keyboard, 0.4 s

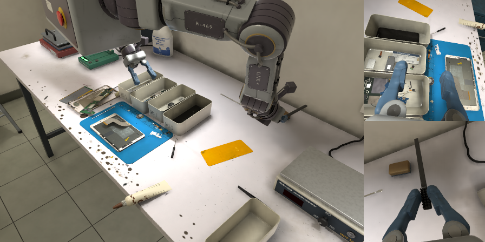R 303 551 722, 62 65 45, 59 0 -81, 10. L -129 517 898, 48 64 -60, -78 0 -62, 53. Base. Camera 658, 0 62 79, 100 0 0

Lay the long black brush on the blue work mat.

R> r2 x3
